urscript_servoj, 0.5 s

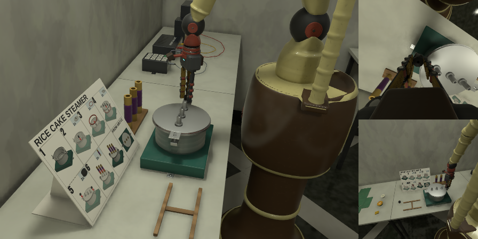R joints -11 5 43 112 -1 20 155, 422 78 176, 0 0 -100, -60 80 0, 29. Torso joints 335. Base. Camera 141 1211 760, 22 -83 -51, -95 -30 6
servoj([-0.1981, 0.0835, 0.7489, 1.9554, -0.0114, 0.3478, 2.7059])
rq_move(199)
set_torso([0.335])
set_base([0.000, 0.000, 0.0000])

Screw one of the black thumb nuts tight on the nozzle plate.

servoj([-0.1985, 0.0831, 0.7484, 1.9555, -0.0134, 0.3490, 2.7083])
rq_move(175)
